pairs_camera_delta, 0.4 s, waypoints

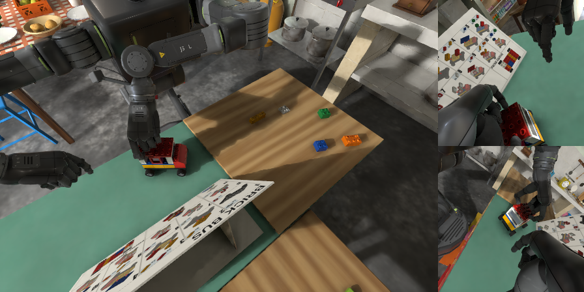R -377 81 521, 1 55 84, 90 -38 24, 51, tips 15 1 124, 15 92 125, 6 43 74, -10 40 66, -22 39 59. L -207 0 582, -5 55 83, -4 -84 55, 32, tips 15 -15 109, 15 -80 109, 6 -44 66, -10 -41 59, -22 -41 53. Base. Camera 592, -1 -55 -84

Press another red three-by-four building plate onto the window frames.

R: position x=+0 y=+1 z=+0 thumb thumb_x=+0 thumb_y=+0 thumb_z=+0 index index_x=+0 index_y=+1 index_z=+0 middle middle_x=+0 middle_y=+0 middle_z=+0 ring ring_x=+0 ring_y=+0 ring_z=+0 little little_x=+1 little_y=+0 little_z=-1 | L: position x=+0 y=-2 z=-1 rotation rx=+0.1 ry=-1.2 rz=+0.8 grip=-15 thumb thumb_x=+0 thumb_y=-4 thumb_z=+0 index index_x=+0 index_y=+4 index_z=+0 middle middle_x=+0 middle_y=+0 middle_z=-1 ring ring_x=+0 ring_y=+0 ring_z=+0 little little_x=+0 little_y=+0 little_z=+0 | base forward=+0 left=+0 turn_left=+0.0
